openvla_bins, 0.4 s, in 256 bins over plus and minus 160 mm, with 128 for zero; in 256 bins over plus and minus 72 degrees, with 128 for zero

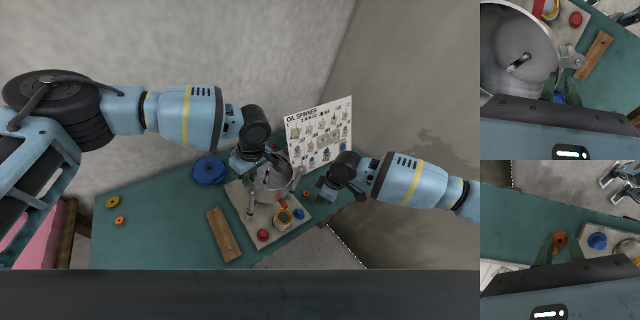R 315 157 629, 0 67 74, -59 60 -55, 28. L 28 64 507, 0 67 74, -78 47 -43, 18. Base. Camera 634, 0 -67 -74

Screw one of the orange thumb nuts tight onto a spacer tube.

117 81 82 127 97 95 0 69 132 113 128 128 128 42 128 128 128
